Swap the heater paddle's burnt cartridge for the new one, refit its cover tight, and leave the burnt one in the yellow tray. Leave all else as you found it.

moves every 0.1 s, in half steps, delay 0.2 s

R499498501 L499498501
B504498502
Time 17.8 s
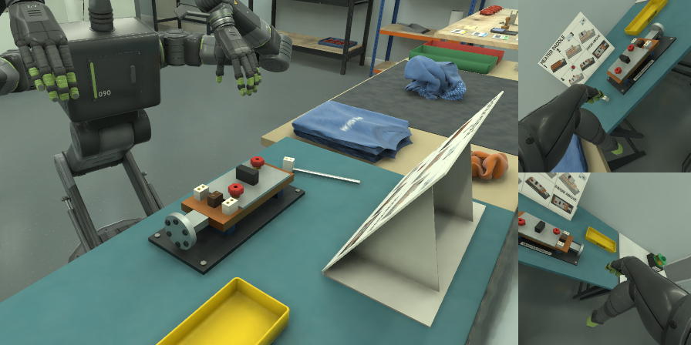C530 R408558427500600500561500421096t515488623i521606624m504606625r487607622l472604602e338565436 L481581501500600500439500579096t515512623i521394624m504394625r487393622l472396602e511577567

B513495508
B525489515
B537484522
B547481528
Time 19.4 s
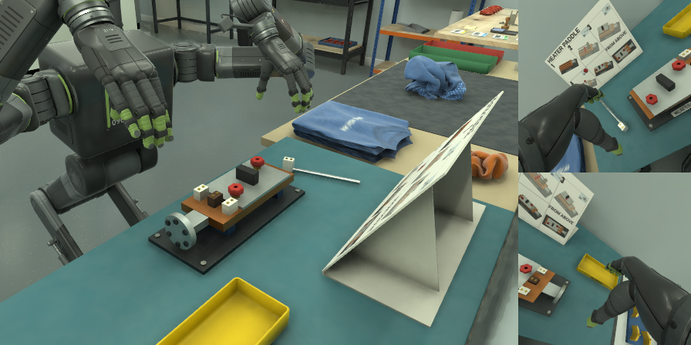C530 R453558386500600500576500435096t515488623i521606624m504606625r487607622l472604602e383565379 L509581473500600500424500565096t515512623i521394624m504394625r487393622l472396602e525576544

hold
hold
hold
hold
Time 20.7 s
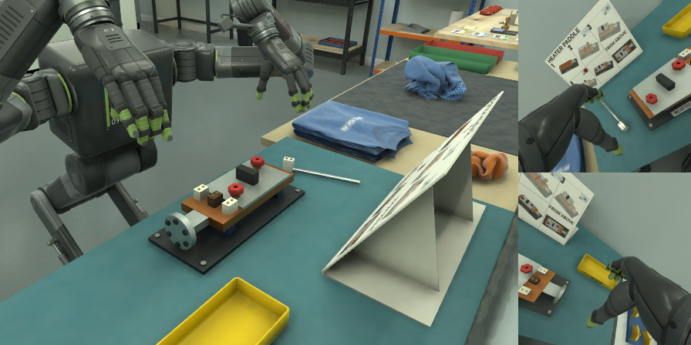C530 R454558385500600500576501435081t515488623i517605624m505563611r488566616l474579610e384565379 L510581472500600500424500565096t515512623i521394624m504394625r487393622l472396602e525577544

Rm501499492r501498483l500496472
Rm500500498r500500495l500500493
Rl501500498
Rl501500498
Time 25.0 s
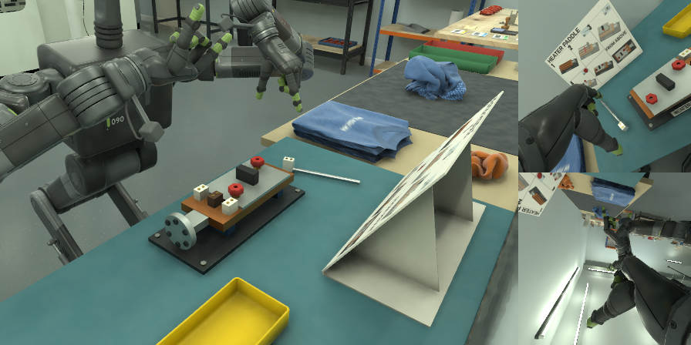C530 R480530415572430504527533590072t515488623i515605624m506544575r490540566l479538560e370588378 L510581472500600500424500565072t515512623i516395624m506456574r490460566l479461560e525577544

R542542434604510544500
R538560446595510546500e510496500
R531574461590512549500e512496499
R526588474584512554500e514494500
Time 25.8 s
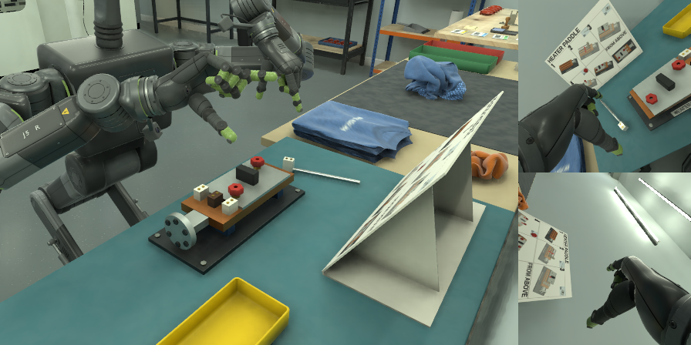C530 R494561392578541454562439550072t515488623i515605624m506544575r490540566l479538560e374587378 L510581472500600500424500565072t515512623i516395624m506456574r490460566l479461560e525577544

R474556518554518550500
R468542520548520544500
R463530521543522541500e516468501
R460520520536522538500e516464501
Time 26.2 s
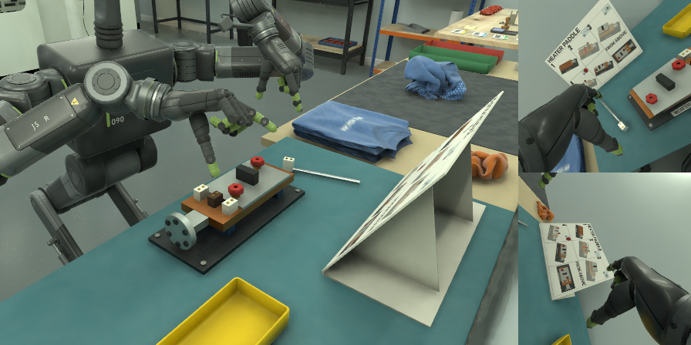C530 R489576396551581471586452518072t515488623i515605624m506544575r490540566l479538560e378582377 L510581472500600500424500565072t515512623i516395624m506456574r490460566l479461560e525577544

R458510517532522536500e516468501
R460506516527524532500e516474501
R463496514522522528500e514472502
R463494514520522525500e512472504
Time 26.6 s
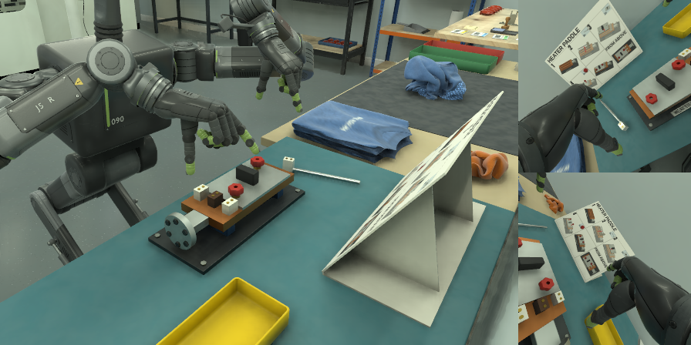C530 R480580400528595485596471496072t515488623i515605624m506544575r490540566l479538560e380576378 L510581472500600500424500565072t515512623i516395624m506456574r490460566l479461560e525577544

R465492512516520523500
R469492512513518518500
R474492508509514516500
R479494508506512513500
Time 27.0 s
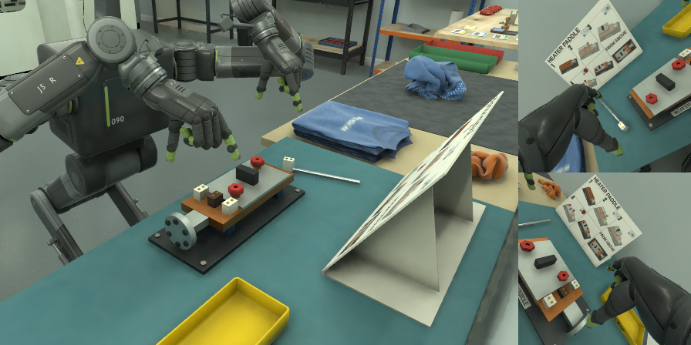C530 R472580403508600496597491477072t515488623i515605624m506544575r490540566l479538560e382571378 L510581472500600500424500565072t515512623i516395624m506456574r490460566l479461560e525577544

R483494507504508509500
R488494504505506507500
R492496503
hold
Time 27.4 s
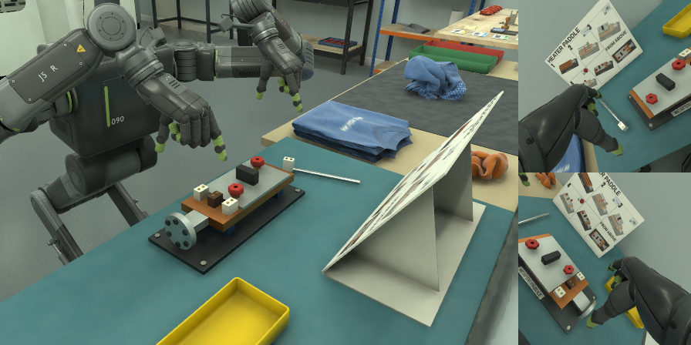C530 R468579404501600499596499471072t515488623i515605624m506544575r490540566l479538560e383568379 L510581472500600500424500565072t515512623i516395624m506456574r490460566l479461560e525577544

R498498501
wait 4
R497496502
hold
hold
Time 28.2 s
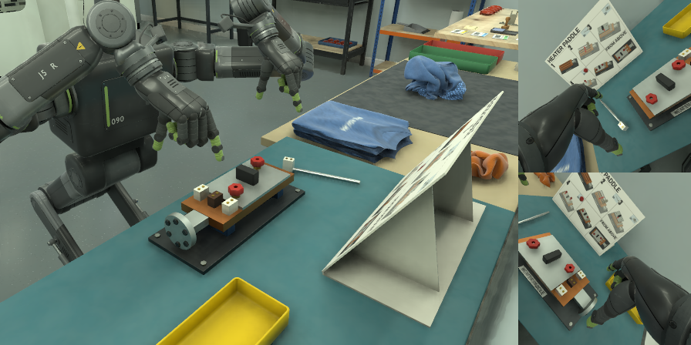C530 R468579404500600501595500470072t515488623i515605624m506544575r490540566l479538560e383568379 L510581472500600500424500565072t515512623i516395624m506456574r490460566l479461560e525577544

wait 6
R515510514t500501500i500495501
R537524528t500506502i500488502
R557540543t500511501i500483501
R569550550t500515501i500486501
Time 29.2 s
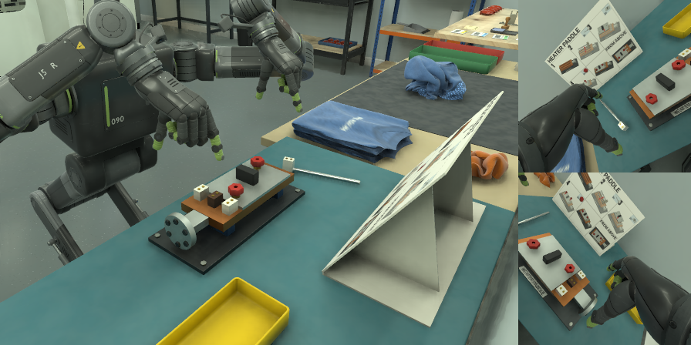C530 R471581407500600501595500470067t515489623i515600625m506544575r490540566l479538560e386569379 L510581472500600500424500565072t515512623i516395624m506456574r490460566l479461560e525577544

R570550551t500512500i500488500
R562546547t500510500i500495500e560510519
R536538531t500511500i500496500
R512530514t500505500i500496500
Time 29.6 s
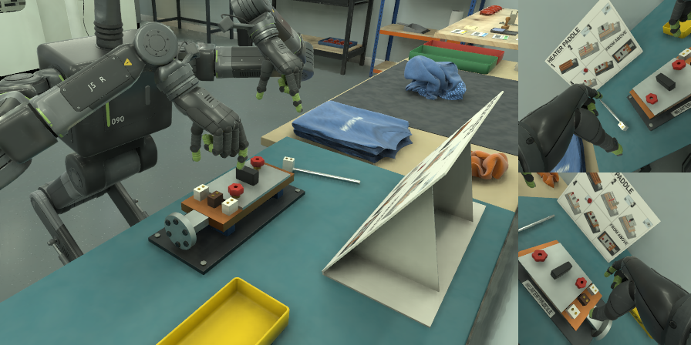C530 R484590416499600501595501470045t515504625i515585626m506544575r490540566l479538560e400572383 L510581472500600500424500565072t515512623i516395624m506456574r490460566l479461560e525577544

R500516503t500503500
R496504501t500503500
Rt500504500i500496500m500500499l500501499
R498498501t500500499i499500500m500500499
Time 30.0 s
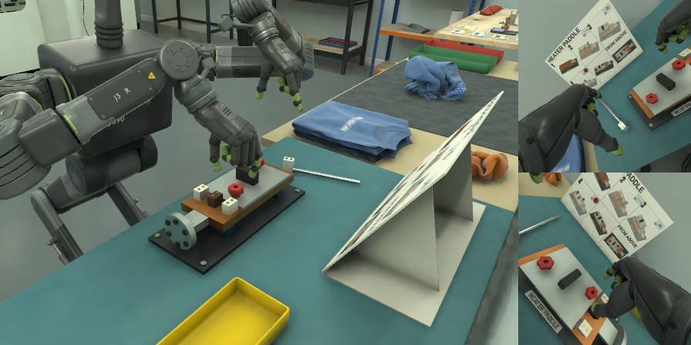C530 R487596418500600500595500470036t515511625i515580626m506544575r490540566l479538560e402574383 L510581472500600500424500565072t515512623i516395624m506456574r490460566l479461560e525577544

Rt500501500i500498500
Ri500502500m500500501
R498500501i500501500m500500501
R497518502
R496536505
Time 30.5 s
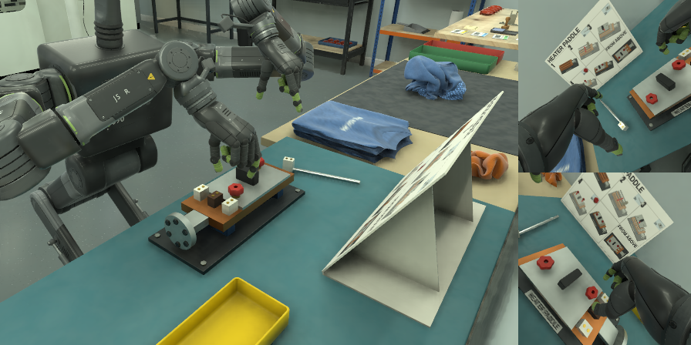C530 R487596418500600500595500470033t515513624i515579626m506544574r490540566l479539559e402574383 L510581472500600500424500565072t515512623i516395624m506456574r490460566l479461560e525577544

R495540503
R497536502
R498530501
R503526500
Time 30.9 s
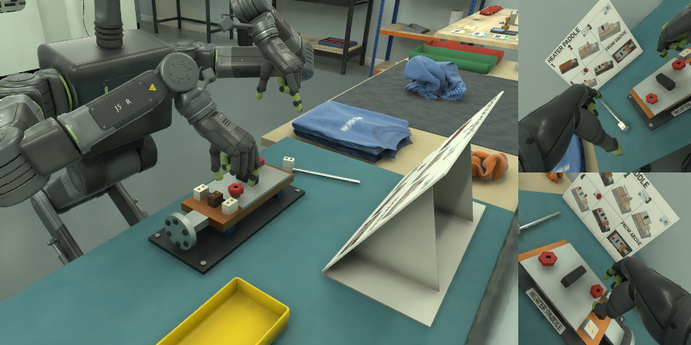C530 R487603419500600500595500470033t515514625i515580626m506544575r490540566l479539559e401578383 L510581472500600500424500565072t515512623i516395624m506456574r490460566l479461560e525577544

R515516497
R529508492
R526502484
R515498480
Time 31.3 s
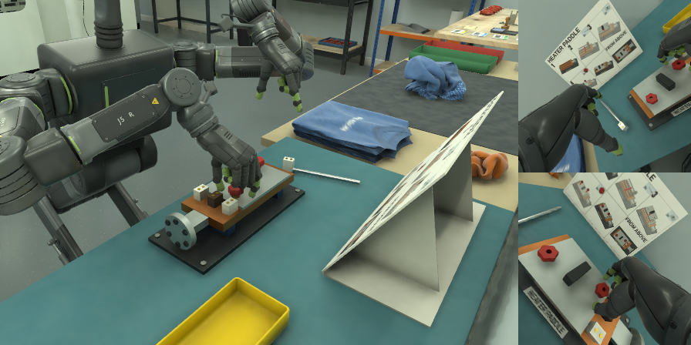C530 R489608418500600501595500470033t515514625i515580626m506544575r490540566l479539559e402581384 L510581472500600500424500565072t515512623i516395624m506456574r490460566l479461560e525577544

R513496476t499506500
R516498477t498509500
R518498487t498513500
R521498495t501515499
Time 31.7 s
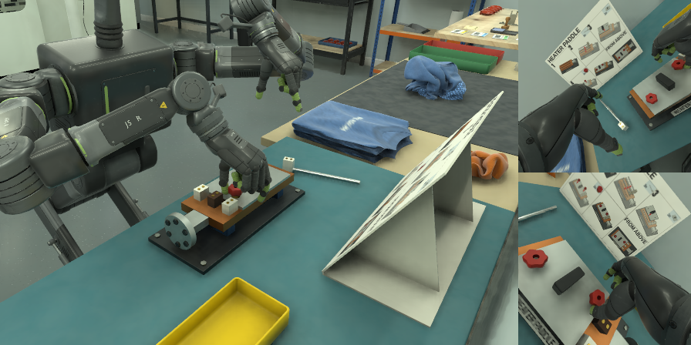C530 R493608415499600501595501470043t515504624i515580626m506544575r490540566l479539559e403581384 L510581473500600500424500565072t515512623i516395624m506456574r490460566l479461560e525577544

R521496505t504516499
R520496515t507515499
R516494523t508511500
R511494526e519488509
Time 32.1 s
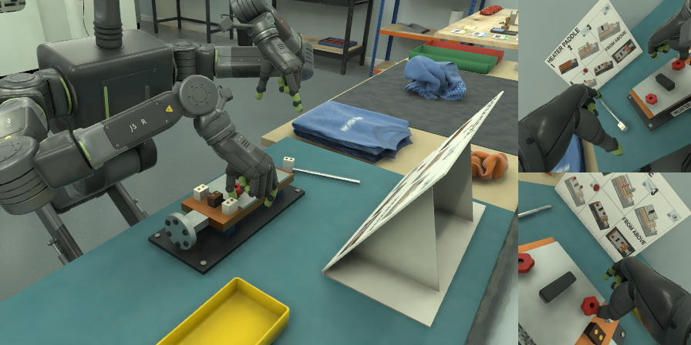C530 R497608413500600500595501470032t507514623i515580626m506544575r490540566l479539559e406581385 L510581472500600500424500565072t515512623i516395624m506456574r490460566l479461560e525577544

R501496529t509500501
R489498527t509495502
R482500523t508491502
R476500514t506488502
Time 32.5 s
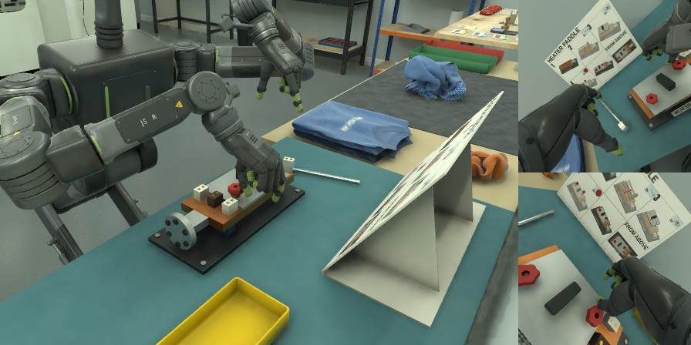C530 R499608417500600500595500470019t514527623i515580626m506544575r490540566l479539559e408579386 L510581473500600500424500565072t515512623i516395624m506456574r490460566l479461560e525577544

R475502506t502486501
R475500496t498487501
R478498489t496488500
R481498484t495491500
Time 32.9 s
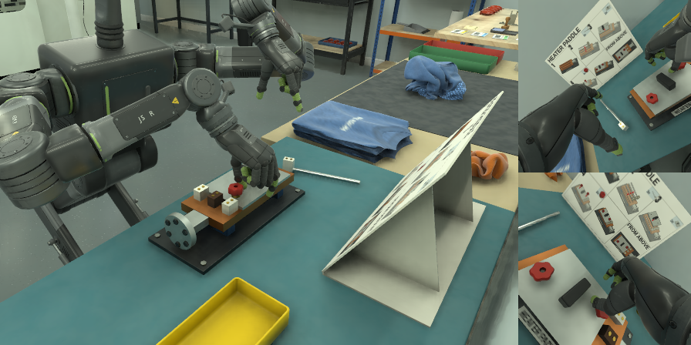C530 R495608420500600500595500470028t523518624i515580626m506544575r490540566l479539559e406580385 L510581473500600500424500565072t515512623i516395624m506456574r490460566l479461560e525577544

R488498479
R494498475t493497500
R502496474t492501500
R507496478t491506500
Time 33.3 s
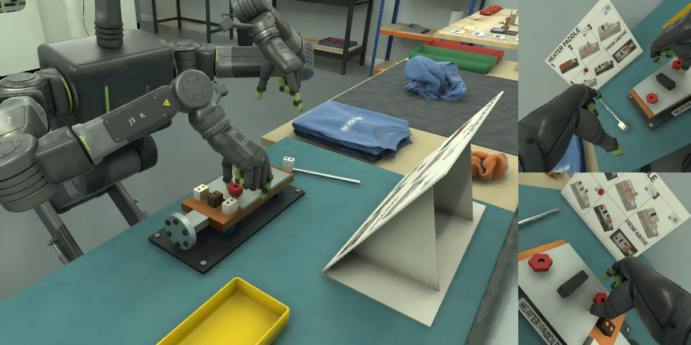C530 R493608417500600501595500470041t523506624i515580626m506544575r490540566l479539559e403580384 L510581473500600500424500565072t515512623i516395624m506456574r490460566l479461560e525577544

R514496485t491511500
R519498492t491515500
R521496502t496518500
R521496512t501518500
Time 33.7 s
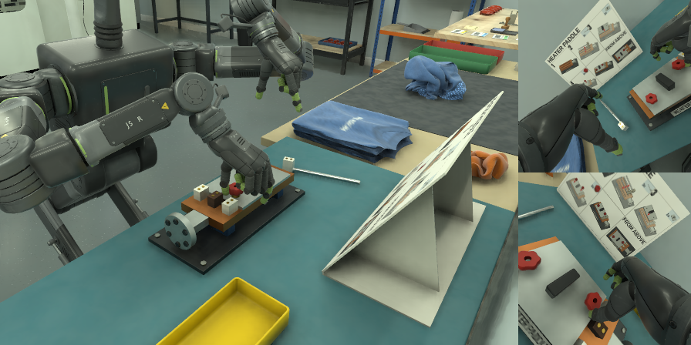C530 R494608413500600501595501470046t512501624i515580626m506544575r490540566l479539559e404580384 L510581472500600500424500565072t515512623i516395624m506456574r490460566l479461560e525577544

R517494520t504515499
R512496524t506511499
R502498528t508505500
R491500526t509499501
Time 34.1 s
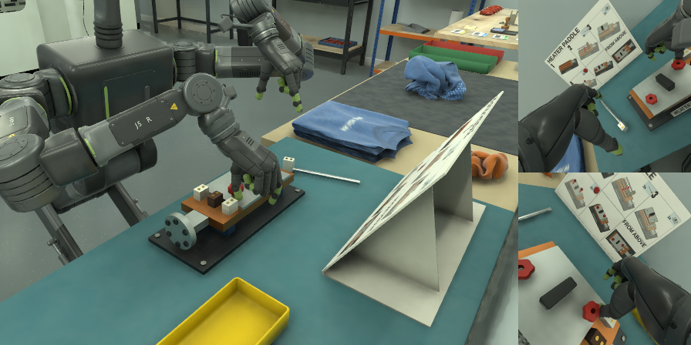C530 R499608414500600500595500470026t504521622i515580626m506544575r490540566l479539559e408580386 L510581472500600500424500565072t515512623i516395624m506456574r490460566l479461560e525577544

R483502521t509494502
R477504516t509489503
R472504509t509483503
R470504499t507479503
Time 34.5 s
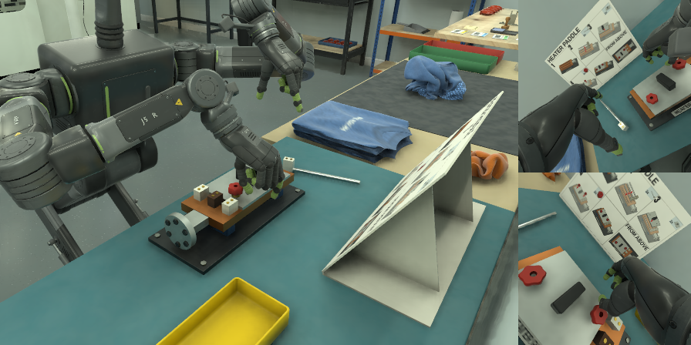C530 R498607419500600500595500470016t515531622i515580626m506544575r490540566l479539559e408580386 L510581473500600500424500565072t515512623i516395624m506456574r490460566l479461560e525577544

R472500488t501478502
R479498480500500500500t498483501
R490498478t497489500
R497498478t495495500
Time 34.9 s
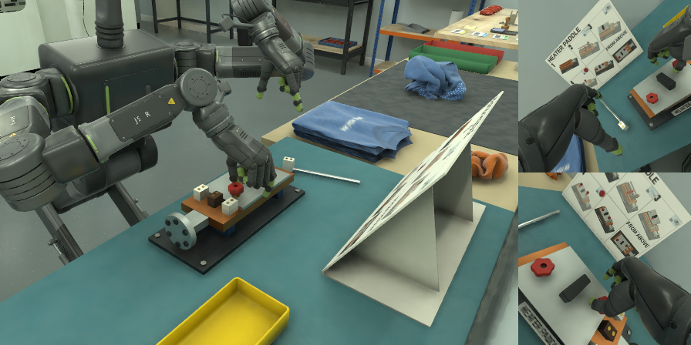C530 R494608419500600500595500470035t525512624i515580626m506544575r490540566l479539559e405581385 L510581473500600500424500565072t515512623i516395624m506456574r490460566l479461560e525577544

R502498479t494500500e493494497
R508498480t492504500
R514496485t492509501
R519496492t491514501
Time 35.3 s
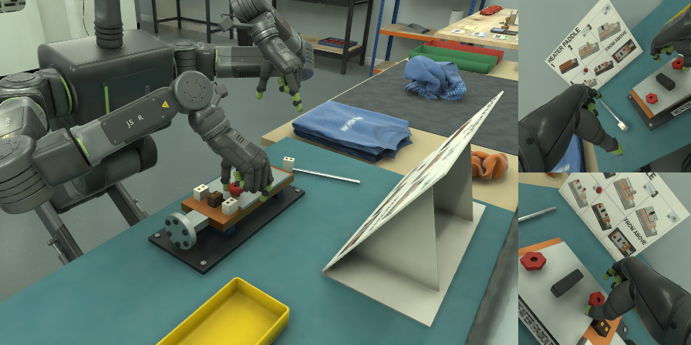C530 R494608415499600501595501470047t524499624i515580626m506544575r490540566l479539559e403580384 L510581473500600500424500565072t515512623i516395624m506456574r490460566l479461560e525577544

R517496496t491519500
Rt495523500
Rt501523499
R501496504t503517499
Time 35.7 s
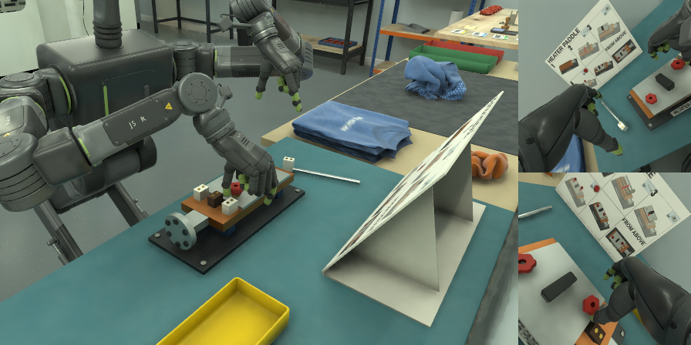C530 R496608413499600500595501470043t508504624i515580626m506544575r490540566l479539559e405580385 L510581472500600500424500565072t515512623i516395624m506456574r490460566l479461560e525577544

Rt504511499
hold
Rt505502500
R501496504t506498501
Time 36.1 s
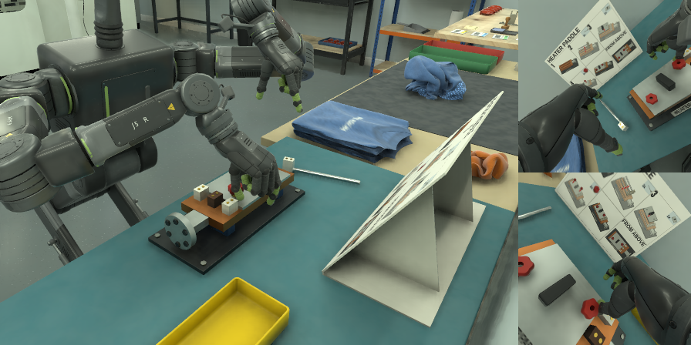C530 R497608413500600500595500470024t508523623i515580626m506544575r490540566l479539559e405580385 L510581472500600500424500565072t515512623i516395624m506456574r490460566l479461560e525577544

R506496508t507496501
R510496515t508494502
R509496520t510493502
R504496524t510491502
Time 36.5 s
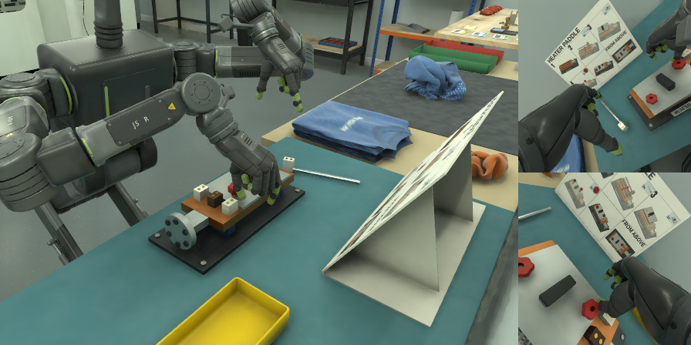C530 R498608414500600500595500470024t510523623i515580626m506544575r490540566l479539559e407580385 L510581472500600500424500565072t515512623i516395624m506456574r490460566l479461560e525577544

R496498525t510489501
R487500524t508487501
R478502518t504485501
R475502510t499486500
